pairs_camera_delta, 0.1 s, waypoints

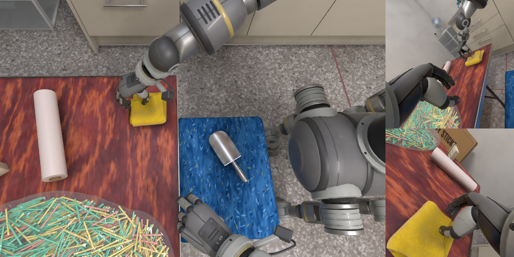R -161 -72 643, -4 36 93, -98 14 -10, 29, tips 13 18 104, 20 60 106, 5 60 105, -8 34 55, -18 33 50. L 2 160 452, -29 12 95, 68 73 12, 22, tips 13 -22 105, 20 -56 105, 5 -57 105, -8 -34 55, -18 -32 50. Camera 1194, 4 -36 -93

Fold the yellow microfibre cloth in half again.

R: position x=-1 y=+5 z=+12 rotation rx=+0.2 ry=-0.2 rz=+0.3 grip=-1 thumb thumb_x=+0 thumb_y=+0 thumb_z=+0 index index_x=+0 index_y=+1 index_z=+0 middle middle_x=+0 middle_y=-1 middle_z=-1 ring ring_x=+0 ring_y=+0 ring_z=+0 little little_x=+1 little_y=+0 little_z=+0 | L: position x=+0 y=+0 z=+0 thumb thumb_x=+0 thumb_y=+0 thumb_z=+0 index index_x=+0 index_y=+0 index_z=+0 middle middle_x=+0 middle_y=+0 middle_z=+0 ring ring_x=+0 ring_y=+0 ring_z=+0 little little_x=+1 little_y=+0 little_z=-1
